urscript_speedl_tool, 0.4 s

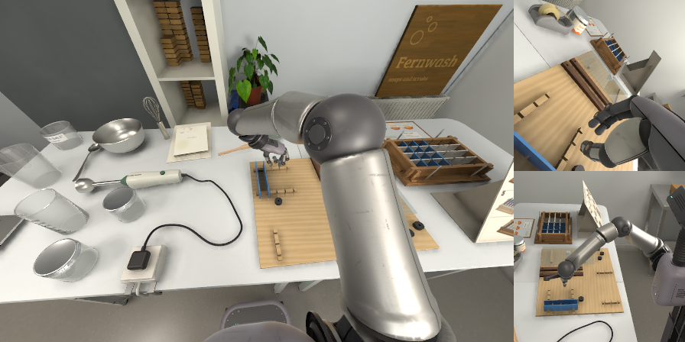R 63 426 411, 6 100 -3, 100 -6 7, 18, tips 12 24 104, 20 55 106, 5 55 105, -8 34 55. Base. Head -6 49. Camera 564, 0 75 66, 100 0 0

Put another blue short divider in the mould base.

speedl(in_tool([0.082, -0.010, 0.039, 0.11, 0.06, -0.03]), a=5)
rq_move(198)
set_thumb([0.000, 0.000, 0.000])
set_index([0.000, 0.000, 0.000])
set_middle([0.000, 0.000, 0.000])
set_ring([0.000, 0.000, 0.000])
set_base([0.000, 0.000, 0.000])
set_head([0.00, 0.00])
